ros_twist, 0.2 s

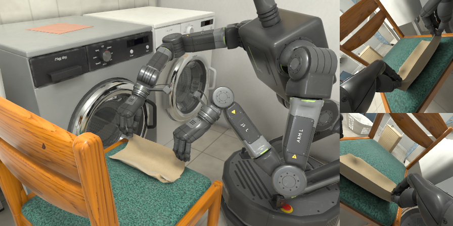R 664 31 545, 11 12 -99, 66 73 16, 0, tips 15 38 125, 23 49 125, 5 49 126, -12 47 122, -27 49 110. L 505 186 545, 16 6 -99, -91 -38 -17, 0, tips 15 -41 126, 24 -51 126, 5 -49 126, -12 -47 121, -28 -49 109. Camera 644 896 1065, -13 -88 -46, -99 14 1

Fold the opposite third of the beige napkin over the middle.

right_twist: {linear: {x: 0.050, y: 0.051, z: 0.001}, angular: {x: -0.44, y: 0.42, z: 0.00}}
right_gripper: {position: 0.000}
right_thumb: {thumb_x: 0.000, thumb_y: 0.000, thumb_z: 0.000}
right_index: {index_x: 0.000, index_y: 0.000, index_z: 0.000}
right_middle: {middle_x: 0.000, middle_y: 0.000, middle_z: 0.000}
right_ring: {ring_x: 0.000, ring_y: 0.000, ring_z: 0.000}
right_little: {little_x: 0.000, little_y: 0.000, little_z: 0.000}
left_twist: {linear: {x: 0.051, y: 0.047, z: 0.004}, angular: {x: -0.26, y: 0.58, z: -0.01}}
left_gripper: {position: 0.000}
left_thumb: {thumb_x: 0.000, thumb_y: 0.000, thumb_z: 0.000}
left_index: {index_x: 0.000, index_y: 0.000, index_z: 0.000}
left_middle: {middle_x: 0.000, middle_y: 0.000, middle_z: 0.000}
left_ring: {ring_x: 0.000, ring_y: 0.000, ring_z: 0.000}
left_little: {little_x: 0.000, little_y: 0.000, little_z: 0.000}
